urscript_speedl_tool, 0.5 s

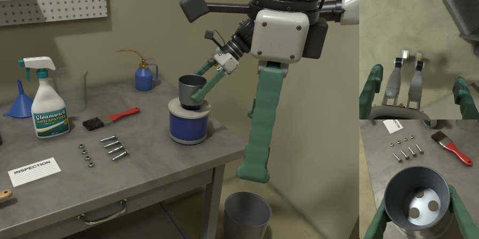R 61 456 955, -68 72 -16, -24 0 97, 89. L 108 228 346, 0 100 0, 26 0 96, 124. Camera 627, 2 51 86, 100 -4 0

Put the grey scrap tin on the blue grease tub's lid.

speedl(in_tool([-0.018, -0.002, 0.018, 0.00, 0.00, 0.00]), a=5) # right
rq_move(90) # right
speedl(in_tool([0.000, 0.000, 0.000, 0.00, 0.00, 0.00]), a=5) # left
rq_move(0) # left
